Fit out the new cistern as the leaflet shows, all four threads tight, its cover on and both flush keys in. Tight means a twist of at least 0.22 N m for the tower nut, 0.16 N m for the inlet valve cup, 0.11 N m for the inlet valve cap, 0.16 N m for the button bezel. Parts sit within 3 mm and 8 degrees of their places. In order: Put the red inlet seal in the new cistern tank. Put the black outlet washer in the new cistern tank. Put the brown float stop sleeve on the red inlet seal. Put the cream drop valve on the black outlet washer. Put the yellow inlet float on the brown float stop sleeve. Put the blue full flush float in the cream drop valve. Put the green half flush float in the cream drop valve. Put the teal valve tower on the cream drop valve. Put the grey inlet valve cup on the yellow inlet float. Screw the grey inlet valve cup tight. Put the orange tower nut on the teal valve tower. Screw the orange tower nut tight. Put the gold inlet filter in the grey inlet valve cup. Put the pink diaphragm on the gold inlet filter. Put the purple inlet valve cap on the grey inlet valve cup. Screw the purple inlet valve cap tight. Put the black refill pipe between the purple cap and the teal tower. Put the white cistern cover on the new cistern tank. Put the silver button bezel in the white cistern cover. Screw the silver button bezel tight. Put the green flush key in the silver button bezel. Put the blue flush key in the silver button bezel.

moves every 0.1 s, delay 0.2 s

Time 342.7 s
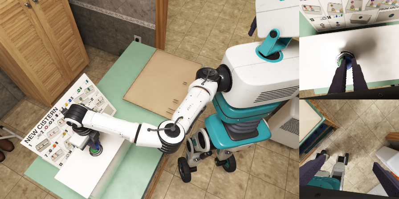C557 R648671469500600500598500522128e719628460 L443706326500600500544500590014e517647312

hold
hold
hold
hold
hold
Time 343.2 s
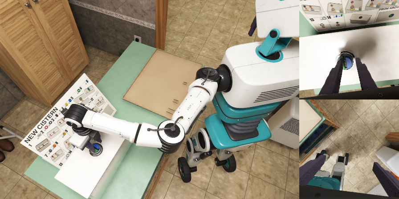C557 R648671469500600500598500522128e719628460 L443706326500600500544500590040e517647312

L500495500
L500485500e500497501
L505475502e502494500
L512469505
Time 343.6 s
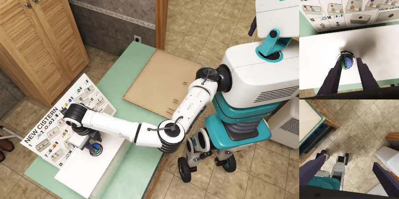C557 R648671469500600500598500522128e719628460 L443703326500600501544500590040e517646312

L519469508
L525472511
L525478511
L520484508
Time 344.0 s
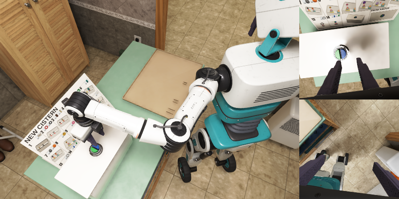C557 R648671469500600500598500522128e719628460 L453688330499600500544500590040e522641310

L513491505
L505497502
hold
hold
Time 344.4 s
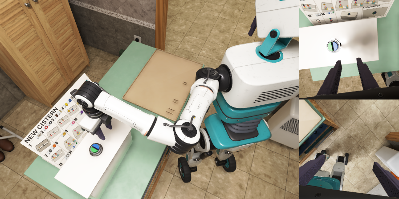C557 R649671469500600500598500522128e719628460 L457685332499600500544500590040e526639308

hold
hold
hold
hold
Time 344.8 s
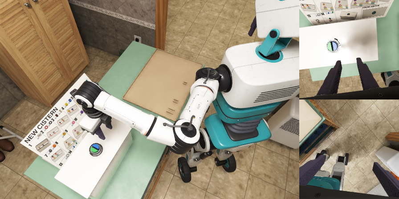C557 R648671469500600500598500522128e719628460 L457685332500600500544500590040e525639308

hold
hold
hold
hold
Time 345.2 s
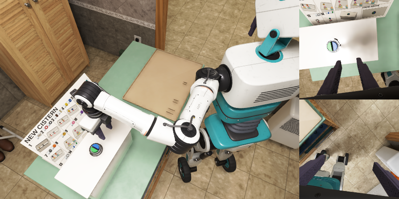C557 R648671469500600500598500522128e719628460 L457685332500600500544500590040e525639309

done
